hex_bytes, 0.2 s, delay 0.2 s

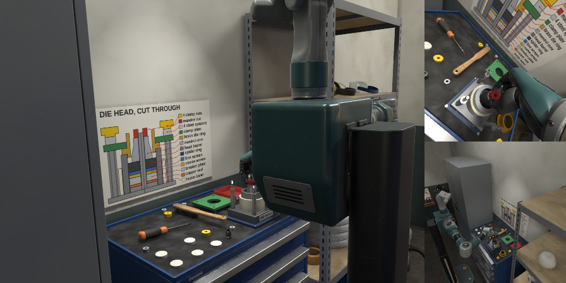R 129 352 1218, 0 100 -1, -85 0 53, 8, tips 14 31 123, 17 63 125, 6 44 69, -10 40 61, -21 40 55. Base. Camera 496, -1 16 99, 100 4 0

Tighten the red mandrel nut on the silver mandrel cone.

7FF7FF8007F9805B3FFFF8008008008008008008008007F480180C7ED8018007EE800800800
